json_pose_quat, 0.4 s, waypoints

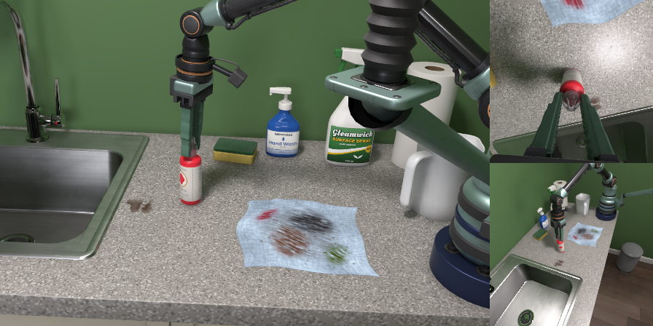R 496 225 120, 6 3 -100, -41 91 0, 26. Camera -197 766 527, 63 -63 -45, -69 -72 4
{"arm": {"position": [0.496, 0.225, 0.120], "rotation": [0.030, -0.208, 0.978, 0.007], "gripper": 0.026}}

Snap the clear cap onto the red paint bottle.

{"arm": {"position": [0.497, 0.225, 0.117], "rotation": [0.007, -0.207, 0.978, 0.000], "gripper": 0.000}}
